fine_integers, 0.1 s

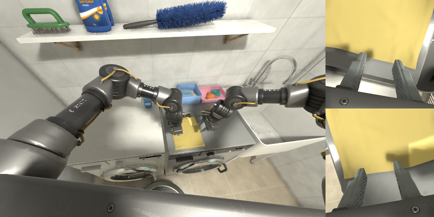R 496 -205 406, 5 23 -97, 97 21 10, 42. L 465 -56 406, 14 -18 -97, -97 -21 -10, 41. Base. Head 5 50. Camera 126 6 1008, 64 6 -76, 9 -100 0
49628,-20455,40596,-18862,-23611,-3217,4213,46507,-5643,40569,23782,-19483,3434,4142,0,0,0,889,8713

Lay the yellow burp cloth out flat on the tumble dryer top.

51535,-20096,40122,-18838,-23539,-2985,4513,48513,-5226,40149,23681,-19355,3346,4142,-1,0,1,885,8714
